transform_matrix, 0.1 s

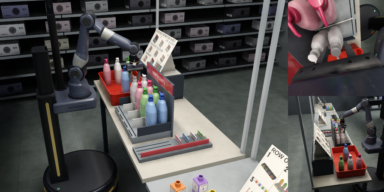R 425 -150 1032, 0 0 -100, -100 -1 0, 50. Base. Camera -111 -1963 1799, 29 86 -43, 95 -32 -1
matrix: 0.009 -1.000 0.000 0.425 -1.000 -0.009 0.003 -0.150 -0.003 0.000 -1.000 1.032; gripper: 0.050
base: 0.000 0.000 0.000

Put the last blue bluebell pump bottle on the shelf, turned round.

matrix: 0.009 -1.000 0.000 0.425 -1.000 -0.009 0.003 -0.150 -0.003 0.000 -1.000 1.059
